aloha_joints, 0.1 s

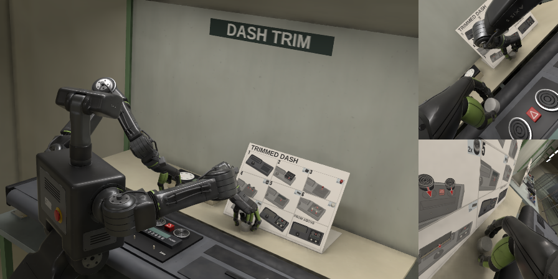R joints 99 11 -114 67 -107 89 -62, 610 -133 2, 0 0 -100, 49 -87 0, 46, tips 15 16 124, 23 77 125, 6 78 125, -10 40 66, -22 39 59. L joints 132 23 -115 132 76 -69 112, 379 42 110, 2 -4 -100, -100 0 -2, 27, tips 14 -26 124, 24 -67 125, 7 -68 125, -10 -43 56, -22 -42 51. Torso joints 368. Base. Camera -540 -1272 887, 60 73 -33, 79 -61 8
[2.305, 0.410, -2.000, 2.311, 1.323, -1.204, 1.963, 0.28, 0.014, -0.026, 0.124, 0.024, -0.067, 0.125, 0.007, -0.068, 0.125, -0.010, -0.043, 0.056, -0.022, -0.042, 0.051, 1.723, 0.188, -1.989, 1.169, -1.864, 1.557, -1.088, 0.48, 0.015, 0.016, 0.124, 0.023, 0.077, 0.125, 0.006, 0.078, 0.125, -0.010, 0.040, 0.066, -0.022, 0.039, 0.059, 0.368, 0.000, 0.000, 0.000]

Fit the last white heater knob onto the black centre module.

[2.305, 0.410, -2.001, 2.311, 1.323, -1.203, 1.962, 0.13, 0.018, -0.054, 0.115, 0.022, -0.052, 0.120, 0.006, -0.055, 0.120, -0.010, -0.044, 0.056, -0.022, -0.042, 0.051, 1.723, 0.186, -1.989, 1.167, -1.864, 1.556, -1.088, 0.16, 0.015, 0.028, 0.124, 0.023, 0.065, 0.125, 0.006, 0.066, 0.125, -0.010, 0.040, 0.066, -0.021, 0.039, 0.059, 0.368, 0.000, 0.000, 0.000]
